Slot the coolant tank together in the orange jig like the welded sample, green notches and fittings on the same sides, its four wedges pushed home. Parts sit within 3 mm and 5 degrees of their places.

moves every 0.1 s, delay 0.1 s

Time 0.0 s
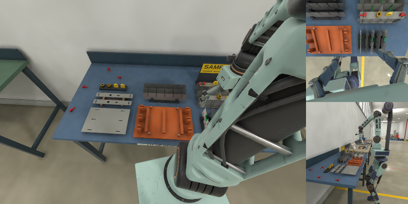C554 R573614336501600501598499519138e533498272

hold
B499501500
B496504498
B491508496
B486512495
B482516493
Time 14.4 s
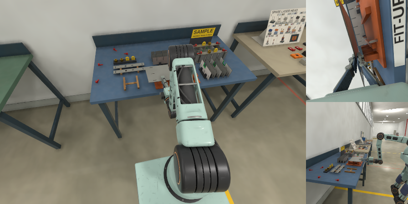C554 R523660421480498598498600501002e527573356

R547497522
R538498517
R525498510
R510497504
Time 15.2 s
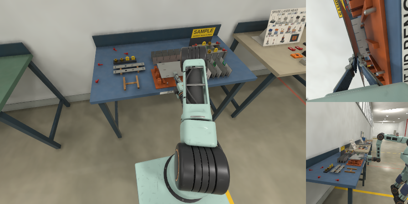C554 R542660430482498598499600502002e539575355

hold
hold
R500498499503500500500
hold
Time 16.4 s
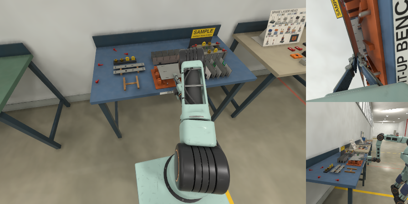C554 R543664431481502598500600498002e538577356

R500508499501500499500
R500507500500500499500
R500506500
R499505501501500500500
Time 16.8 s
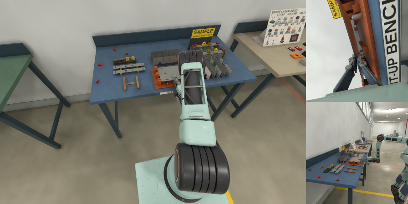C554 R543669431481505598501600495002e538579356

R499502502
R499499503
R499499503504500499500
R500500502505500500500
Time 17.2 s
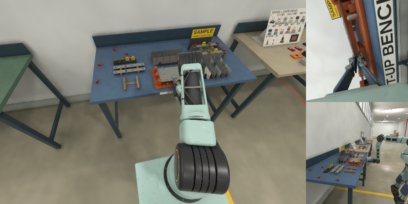C554 R542671432481506598501600494002e538581356

R500502501506500500500
R500503500505500500500
R500502499504500500500
R500500499
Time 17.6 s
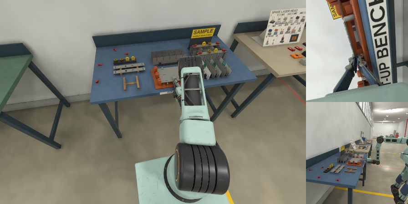C554 R543673432481501598500600499002e539586356

hold
hold
R499498499499500500510
R500497499498500500507
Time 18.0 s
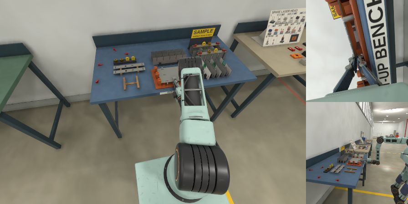C554 R543673432481501598501600499002e539587356

R500497499498500500500
R500500500498500500500
hold
R499499500499500500500
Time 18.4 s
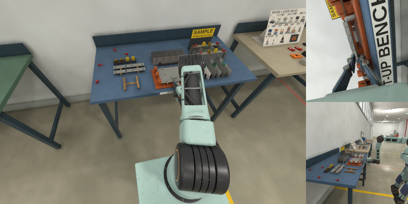C554 R543672432481504598501600496014e539583356

R499500500496500499500
R499500500493500498500
R500501500491500498500
R500501499491500499500
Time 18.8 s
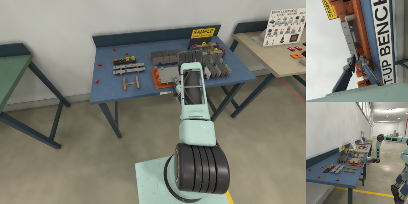C554 R542673432481514597503599486013e537577356

R501500495493500499500e495484498
R502500489496500499500e495491499
R503500484
R504500480
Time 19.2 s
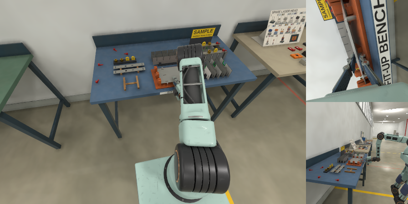C554 R543673430482521596504598480013e536573355

R505499480
R505499481
R503501484
R502501487
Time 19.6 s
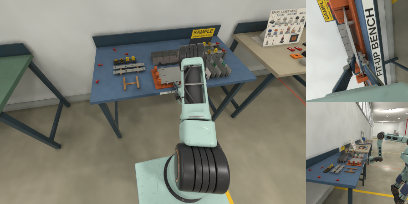C554 R545673422482521596504598480013e537573356

R501500493
R501500498
hold
hold
hold
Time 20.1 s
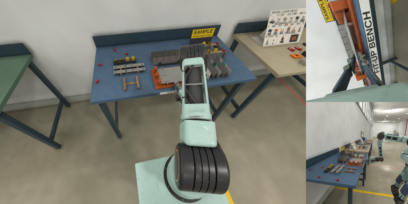C554 R545673419482521596504598480013e538573355

hold
R500501500
R500502500
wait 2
R498496501491502496507e485474496
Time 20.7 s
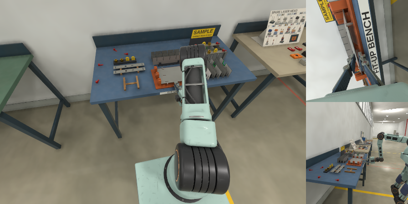C554 R545673419482521596504598480013e538573356

R495491500481505492500e468447489
R492485497475506490500e457432479
R492483495471506489500e459427468
R492482495470505489500e469432461
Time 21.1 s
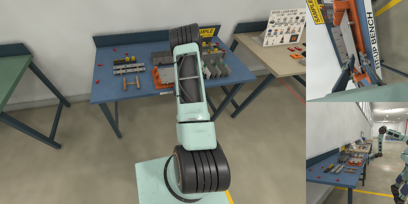C554 R543669419492549587513587452020e527555351

R491482494471503492500
R491481493473502494500
R492481493473502494500
R493482494474502495500
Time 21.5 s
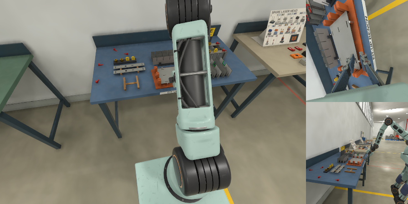C554 R539661416503581559518558420020e521530336

R495481497477501498500e554491491
R496480497478500501500e544501498
R493483495477500503500e524508505
R491485494478500503500e511514511
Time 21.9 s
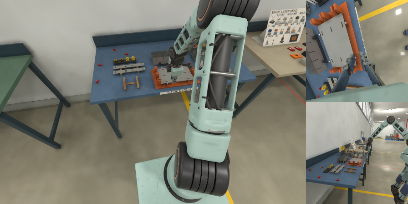C554 R537653414506596528518526405020e539525331

R491487495480500505500e508517514
R494490495484500505500e507516513
R497495497
R499499499497500501500
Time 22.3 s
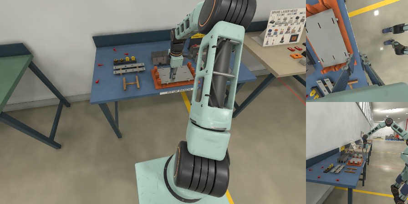C554 R533648411500600502517502402020e542531335

R500500500
hold
hold
B502499500
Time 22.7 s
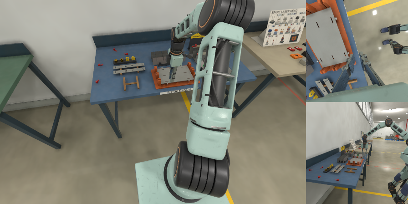C554 R534647411500600500517500401020e543532336

B508498500
B519495500
B530493500
B540490500
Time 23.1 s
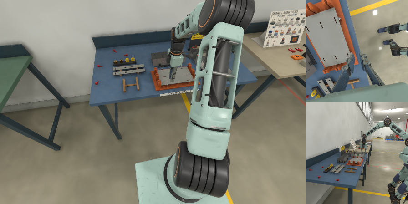C554 R534647411500600501517501401020e543532335

B549488501
B556486501
B561485500
B562485500
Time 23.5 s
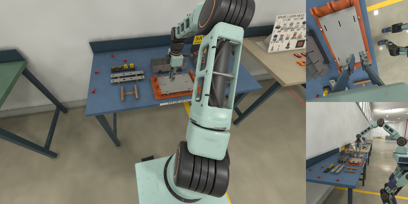C554 R534647411500600501517501401020e543532333

B562485501
B562484501
B560485500
B554486500
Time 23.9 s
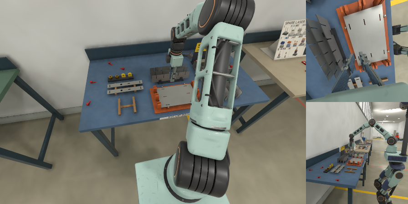C554 R533648411500600500517500401020e543532336

B546489500
B538491500
B529493500
B518495500
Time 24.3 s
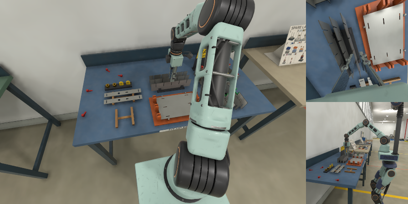C554 R534648411500600500517500401020e543532334

hold
hold
hold
hold
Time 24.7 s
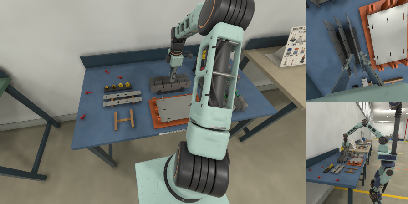C554 R534647411500600500517500401020e543532337

hold
hold
R501505501
R502510502
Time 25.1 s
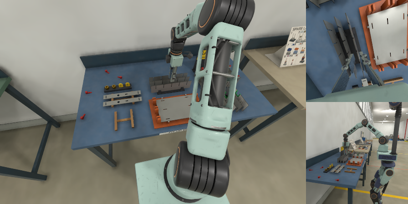C554 R534648411500600501517501401020e543532336

R502512501
R501510500
R500506500
hold
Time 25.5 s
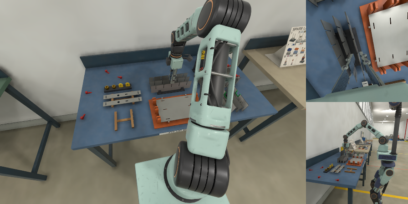C554 R534652412500600500517500401020e543534338

hold
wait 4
R500500499
hold
hold
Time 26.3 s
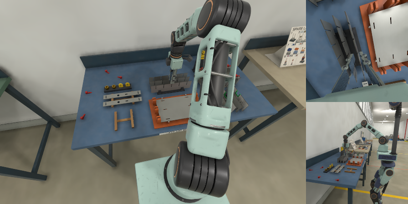C554 R534652412500600500517500401020e543534338

hold
R501510499
R503521498500499499500
R502525498
R500521500
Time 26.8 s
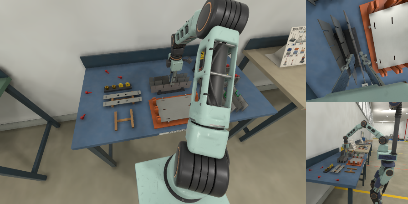C554 R535657411500600500518500402020e543536340

R500512500501500500500
hold
hold
R501499500500500500480
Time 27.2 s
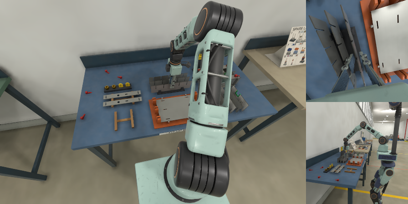C554 R535663411500600501518501402020e543539342

hold
R500500500
hold
hold
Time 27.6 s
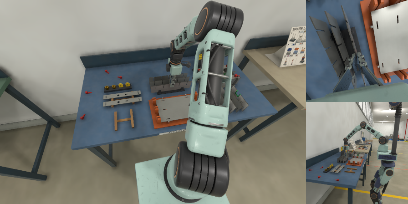C554 R535663411500600501518501402003e543539341

hold
hold
hold
R500488500
R500475499
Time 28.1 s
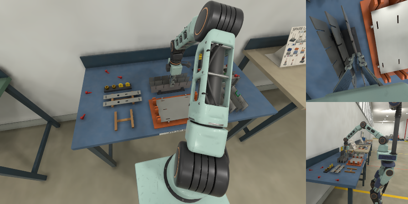C554 R535663411500600501518501402003e543539341

R501463492
R503461481
R507468464e507465468
R511480448
